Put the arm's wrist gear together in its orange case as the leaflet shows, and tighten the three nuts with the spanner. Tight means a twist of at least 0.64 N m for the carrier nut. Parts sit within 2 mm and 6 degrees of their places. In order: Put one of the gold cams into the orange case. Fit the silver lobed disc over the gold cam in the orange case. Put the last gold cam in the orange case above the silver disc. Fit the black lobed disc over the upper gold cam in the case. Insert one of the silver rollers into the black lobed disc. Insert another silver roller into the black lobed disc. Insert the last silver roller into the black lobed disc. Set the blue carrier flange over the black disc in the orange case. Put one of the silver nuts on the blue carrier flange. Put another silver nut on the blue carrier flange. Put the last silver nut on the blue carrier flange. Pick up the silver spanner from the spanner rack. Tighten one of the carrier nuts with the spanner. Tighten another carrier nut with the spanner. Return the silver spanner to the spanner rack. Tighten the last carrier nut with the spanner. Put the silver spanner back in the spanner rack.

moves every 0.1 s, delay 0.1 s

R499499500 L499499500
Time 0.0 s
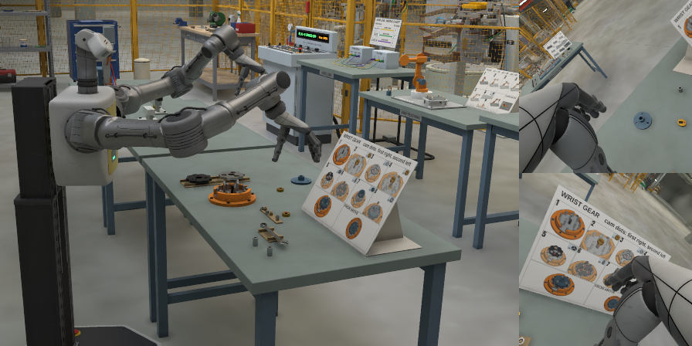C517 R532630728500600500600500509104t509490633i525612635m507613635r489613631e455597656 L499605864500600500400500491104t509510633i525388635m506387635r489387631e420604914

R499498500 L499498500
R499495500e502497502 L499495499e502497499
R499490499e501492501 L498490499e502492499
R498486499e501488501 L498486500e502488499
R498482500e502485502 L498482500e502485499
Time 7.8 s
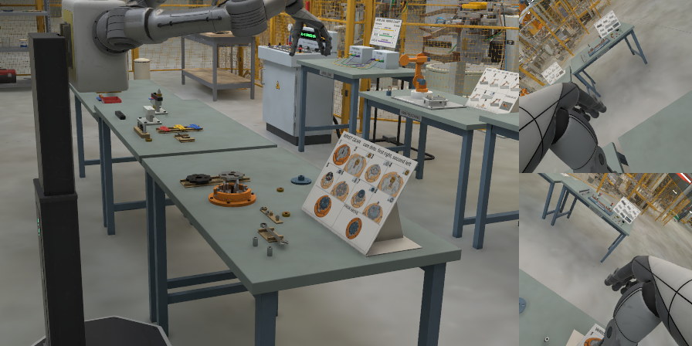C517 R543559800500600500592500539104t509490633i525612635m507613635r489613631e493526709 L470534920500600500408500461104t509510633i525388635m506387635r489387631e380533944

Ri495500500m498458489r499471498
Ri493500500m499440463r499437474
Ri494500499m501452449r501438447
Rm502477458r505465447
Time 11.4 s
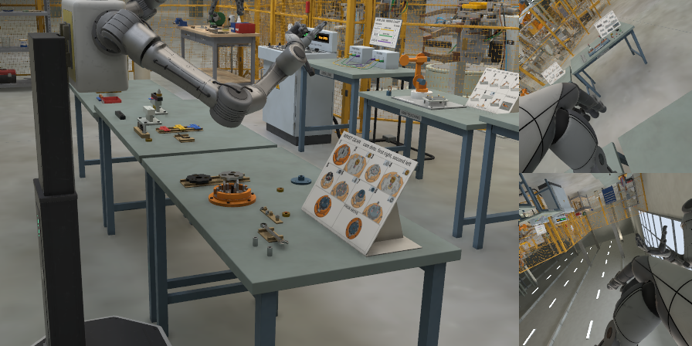C517 R552544834572451550441496581071t509490633i517608636m507547580r490544571e481593719 L470534920500600500408500461104t509510633i525388635m506387635r489387631e380533944

R503539510508491541500e492516510
R496554518503489545500
R489574525494487549500e493514512
R483587526485487548500
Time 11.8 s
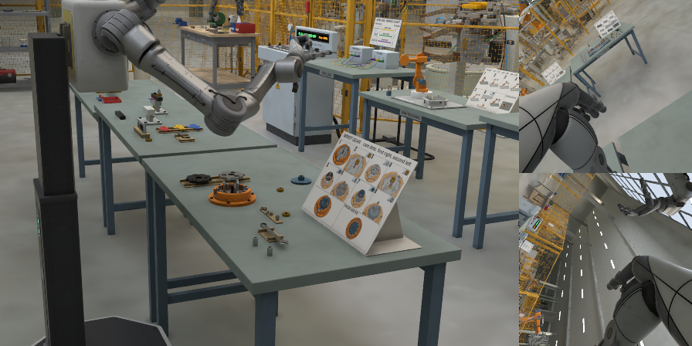C517 R553567840581498559448452571071t509490633i517608636m507547581r490544571e477600723 L470534920500600500408500461104t509510633i525388635m506387635r489387631e380533944

R478589519479489543500
R478583508476493537500e500502512
R479575498475495531500e500502512
R479568491475497528500e502500511
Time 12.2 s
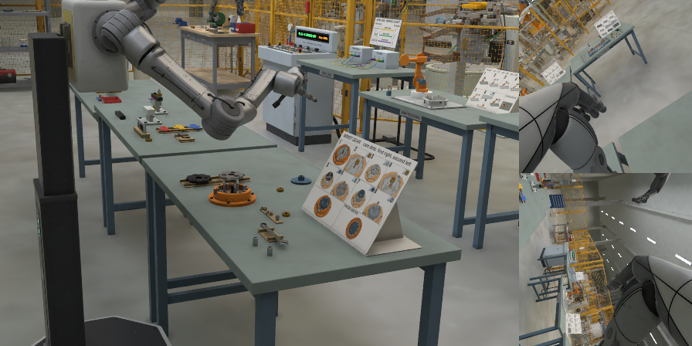C517 R544607848555560559469449580071t509490633i517608636m507547581r490544571e476602727 L470534920500600500408500461104t509510633i525388635m506387635r489387631e380533944

R480560485476499525500e504498510
R480552482477501522500e503498510
R481543480479502520500e503498510
R483536479480502518500e503498510
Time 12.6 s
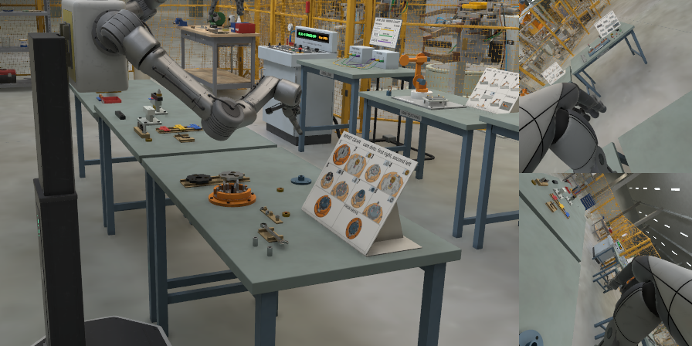C517 R533636839524593530485473595071t509490633i517608636m507547580r490544571e476603730 L470534920500600500408500461104t509510633i525388635m506387635r489387631e380533944

R485529480483502515500e503498509
R487523482485502512500e503498508
R488518484487502510500e502498508
R490513487490502507500e502499507
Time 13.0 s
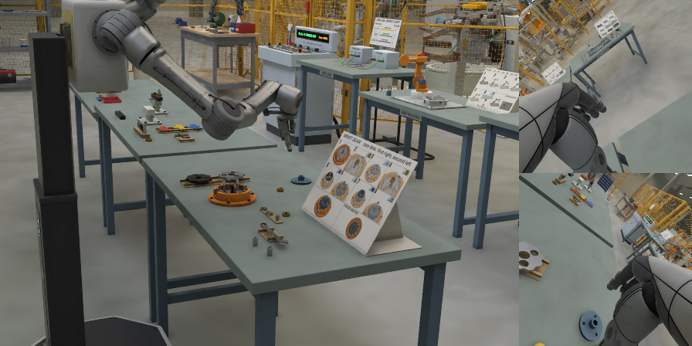C517 R527647831507599509491491599071t509490633i517608636m507547580r490544571e476603732 L470534920500600500408500461104t509510633i525388635m506387635r489387631e380533944

R493508491493501505500e502499506
R495504494496500503500
R498501497498500501500
hold
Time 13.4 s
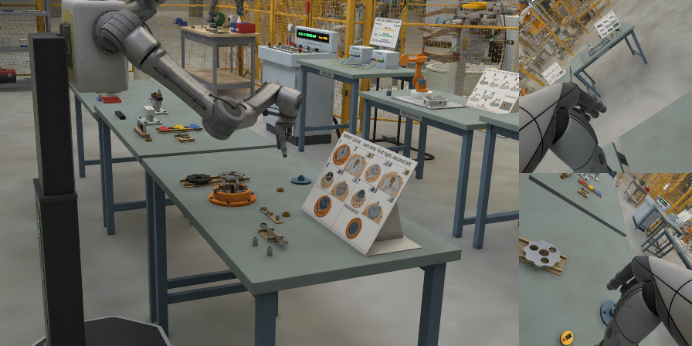C517 R524651828500600500493500600071t509490633i517608636m507547580r490544571e476603733 L470534920500600500408500461104t509510633i525388635m506387635r489387631e380533944

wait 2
R499499498
Rt501504501i500501500 L499501497500501500500
R499502499t501508501i499497500 L499505494500504500500
R499504499t502510501i500494500 L499510490500507500500
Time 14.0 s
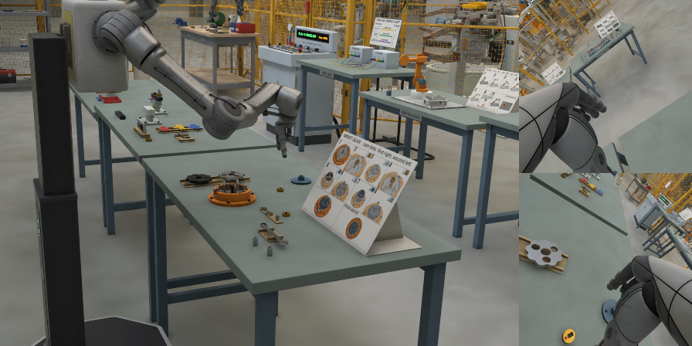C517 R524651828500600500493500600069t509492634i517608636m507547580r490544571e476603733 L470534920500600500407500462104t509510633i525388635m506387635r489387631e380534944

R499506499t502511500i500491500 L499514487500510500500
R499507498t502509500i500491500 L499516485500513500500
R499509498t502509500i500490500 L499518483500513500500
R499510499501500500500t502509500i500490500 L499519483500513500500
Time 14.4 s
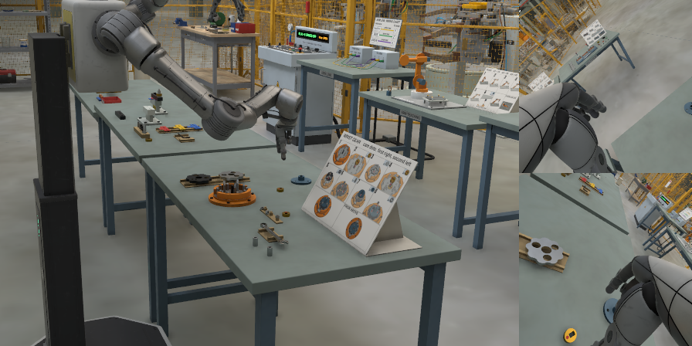C517 R524654828500600500493500600051t511505634i517597636m507547580r490544571e475604733 L470541915500600500403500478104t509510633i525388635m506387635r489387631e378538944

R498511499t502510500i500491499 L499518483500513500500
R498512498t502510500i500491500 L499518483499513500500
R499514499t502509500i500490500 L500518483499514500500
R499516499t502508500i500495500 L500518483500514500500
